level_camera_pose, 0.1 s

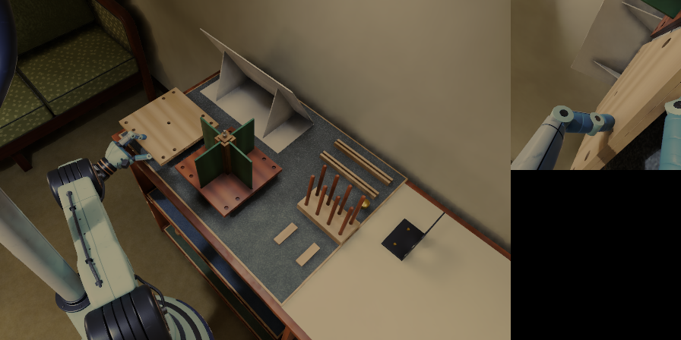R -360 958 793, 70 -25 67, 18 97 18, 109, tips 0 17 124, 72 48 145, -71 46 146. Base. Camera 1876, 0 83 56, 100 0 0
R410739448570475567518597518109t500500500i500500500m500500500 B500500500

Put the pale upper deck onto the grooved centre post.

R410735448569473567519596519095t500515476i497485504m506482505
